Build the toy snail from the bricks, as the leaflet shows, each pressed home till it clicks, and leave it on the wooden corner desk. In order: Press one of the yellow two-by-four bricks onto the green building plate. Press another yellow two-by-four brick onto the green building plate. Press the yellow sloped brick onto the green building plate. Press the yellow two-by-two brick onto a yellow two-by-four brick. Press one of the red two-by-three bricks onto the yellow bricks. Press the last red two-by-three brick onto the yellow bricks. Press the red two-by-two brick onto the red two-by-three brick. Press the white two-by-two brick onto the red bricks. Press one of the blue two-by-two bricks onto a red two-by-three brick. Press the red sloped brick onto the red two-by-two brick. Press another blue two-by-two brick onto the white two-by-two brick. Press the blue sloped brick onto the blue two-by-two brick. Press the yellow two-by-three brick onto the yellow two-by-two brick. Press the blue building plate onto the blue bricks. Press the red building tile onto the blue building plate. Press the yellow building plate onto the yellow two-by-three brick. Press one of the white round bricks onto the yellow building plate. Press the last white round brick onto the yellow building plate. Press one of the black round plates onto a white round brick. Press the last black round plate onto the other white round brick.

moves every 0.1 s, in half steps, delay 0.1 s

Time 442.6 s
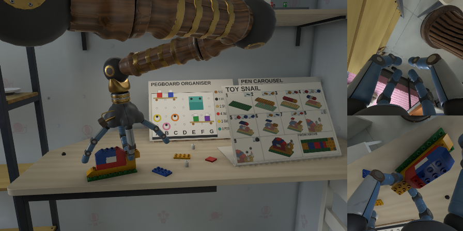C513 R460580446506600503459500591024t500477678i640500661m499522676r360500661e544484396 L299522435500600500599500483029t500525678i525500678m500475678r475500678e222476369

hold
R504506498t500517491m501477487
R504498498t500506497m500492496
R504498498t500499500m499500500
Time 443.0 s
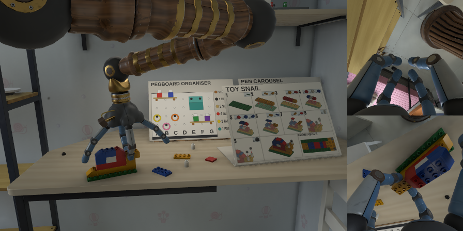C513 R460580446506600503459500591024t500477678i640500661m499522676r360500661e544484396 L299522435500600500599500483029t500525678i525500678m500475678r475500678e222476369

R501498497m500501500
Rt500499500m500501500
R501494497t500498499m500502499
R501480497t500494500i501500500m500506500r499500500
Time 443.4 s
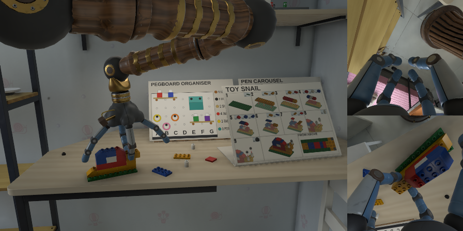C513 R460580446506600503459500591029t500475679i640500661m499524677r360500661e544484396 L299522435500600500599500483029t500525678i525500678m500475678r475500678e222476369

R500466496t500493500i504500499m501508501r498500499
R502466495496500506500i504500498r496500498
R503474496493500513500i503500498r496500498
R504484498497500511500m500502501r498500499
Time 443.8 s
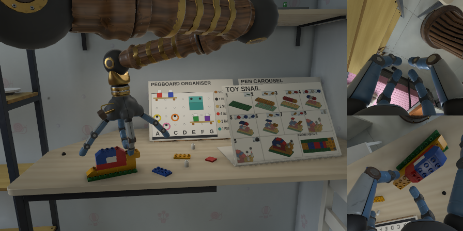C513 R460574445505600502459500591043t500468678i644500659m500531678r357500659e545481394 L299522435500600500599500483029t500525678i525500678m500475678r475500678e222476369

Rr499500499
hold
hold
hold
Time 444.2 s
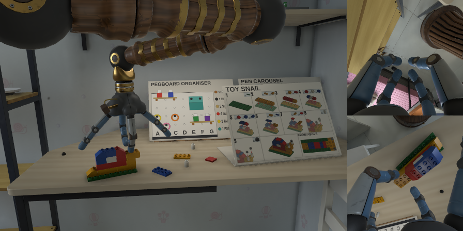C513 R460572445500600500459500591046t500467678i645500658m500533678r355500658e547482392 L300522435500600500599500483029t500525678i525500678m500475678r475500678e222476369

hold
Rt500496502m500504502
Rt500477506m500522506
Rt500454507m500549506
